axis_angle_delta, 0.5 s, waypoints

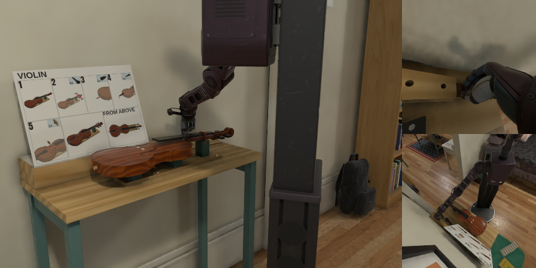R 408 -605 833, 0 0 -100, 39 -92 0, 11, tips 13 28 104, 20 51 105, 5 51 105, -8 34 56, -18 32 49. Base. Camera -152 895 1248, 30 -92 -24, -95 -31 -1

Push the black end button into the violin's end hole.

position: 0.0 0.0 0.0; gripper: 0.0; thumb: 0.0 0.6 0.0; index: 0.0 -0.7 0.0; middle: 0.0 -0.7 0.0; ring: 0.0 0.0 0.0; little: 0.0 0.0 -0.1
base: 0.0 0.0 0.0
